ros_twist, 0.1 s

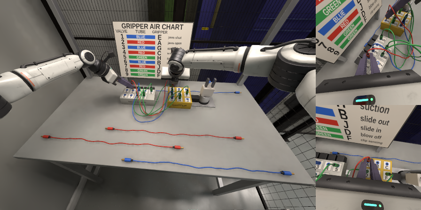R 695 -106 952, 54 -6 -84, -11 -99 0, 13. L 691 142 953, 34 -52 -78, -84 -55 0, 13. Camera 150 -2 1358, 68 -2 -73, -3 -100 0

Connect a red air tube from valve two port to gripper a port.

right_twist: {linear: {x: -0.001, y: -0.004, z: -0.038}, angular: {x: 0.00, y: 0.00, z: 0.00}}
right_gripper: {position: 0.000}
left_twist: {linear: {x: 0.003, y: 0.000, z: -0.041}, angular: {x: 0.00, y: 0.00, z: 0.00}}
left_gripper: {position: 0.000}
